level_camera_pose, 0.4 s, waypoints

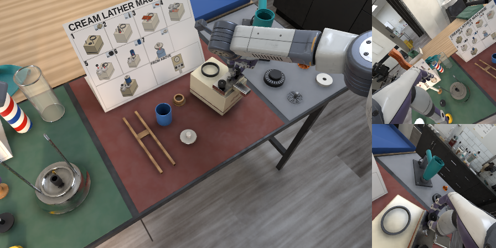R 160 661 629, 0 100 0, 73 0 68, 15, tips 13 32 124, 24 60 125, 7 63 125, -10 43 56, -22 42 51. L -310 385 202, 0 100 0, 54 0 -84, 96, tips 15 12 123, 21 -106 124, 4 -106 125, -13 -107 122, -28 -104 102. Camera 794, 0 84 54, 100 0 0
R540665407500600500573500568015t500500500i500500500m500500500r500500500l500500500 L423596300500600500554500416096t500500500i500500500m500500500r500500500l500500500

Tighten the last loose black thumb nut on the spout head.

R540665407500600500577500564000t513528488i497484493m499487494
